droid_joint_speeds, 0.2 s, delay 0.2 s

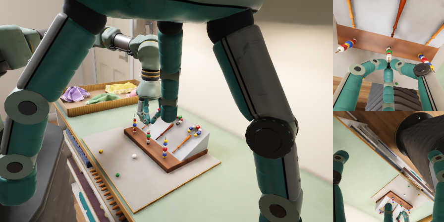R joints 121 42 -79 122 -99 129 96, 330 -171 360, 0 0 -100, -57 82 0, 142, tips 0 -82 147, 71 41 147, -71 41 147. L joints 102 61 -105 113 -117 101 -6, 440 328 132, -1 0 -100, 91 -42 -1, 7, tips 0 12 146, 10 -6 146, -10 -6 146. Torso joints 329. Base. Camera 299 -282 448, 29 87 -41, 95 -29 7

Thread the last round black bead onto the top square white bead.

[0.00, 0.00, 0.00, 0.00, 0.00, 0.00, 0.00, 0.00, 0.000, 0.000, 0.000, 0.000, 0.000, 0.000, 0.000, 0.000, 0.000, -0.07, 0.00, -0.01, 0.00, -0.03, -0.07, 0.04, 1.00, 0.000, 0.000, 0.000, 0.000, 0.000, 0.000, 0.000, 0.000, 0.000, 0.000, 0.000, 0.000, 0.00]
